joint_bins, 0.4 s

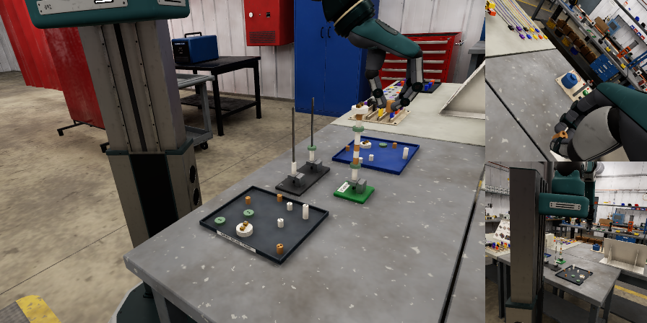R joints -72 63 81 -3 1, 251 652 325, 0 3 -100, 31 95 3, 6, tips 16 36 124, 21 57 125, 4 56 125. Torso joints 992. Base. Camera 814 498 473, -89 -18 -42, -16 98 -8

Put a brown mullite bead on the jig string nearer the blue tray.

114 121 144 119 127 0 128 128 128 128 128 128 128 128 128 128 128 128 128
